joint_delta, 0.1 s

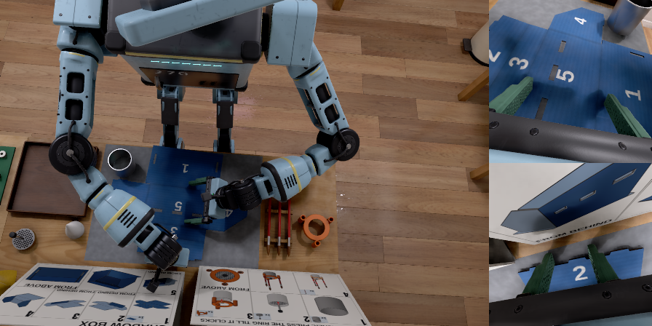R joints 99 5 -100 57 -94 74 -122, 574 -33 14, -1 0 -100, -9 -100 0, 52. L joints 62 37 -68 107 -98 48 -42, 400 14 21, -3 -76 -64, -100 3 0, 110. Torso joints 448. Base. Camera 706 88 1212, -35 7 -94, -3 100 8

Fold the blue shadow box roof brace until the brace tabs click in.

R497495500495500499500500 L498502499505498499503500 B500500500
